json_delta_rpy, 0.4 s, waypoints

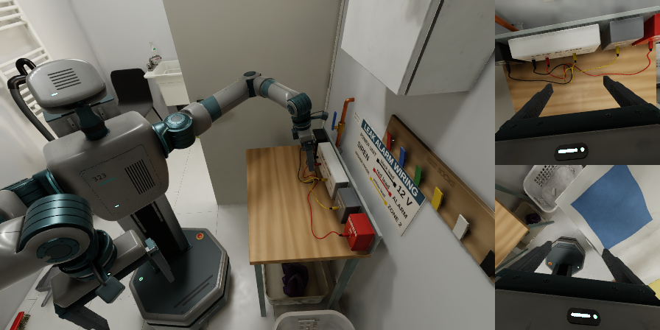R 512 -101 349, 0 0 -100, 0 -100 0, 128. L 370 647 192, 13 16 -98, 77 -63 0, 128. Base. Camera 816 -8 848, -60 44 -66, 65 76 -8

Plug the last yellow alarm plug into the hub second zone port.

{"right": {"position": {"x": 0.2, "y": 0.1, "z": -0.1}, "rotation": {"roll": 0.1, "pitch": -0.1, "yaw": 0.0}}, "left": {"position": {"x": -25.6, "y": -33.2, "z": 35.0}, "rotation": {"roll": -0.1, "pitch": 0.2, "yaw": 0.0}}}
